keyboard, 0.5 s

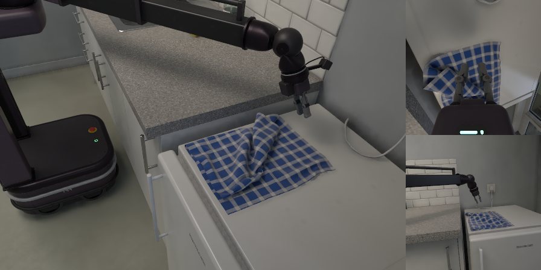R 286 517 685, 37 91 -20, 33 -33 -88, 18. Camera 1473, 2 66 75, 100 -3 0

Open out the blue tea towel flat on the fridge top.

> a26 f13 w37 i2 q19 j17
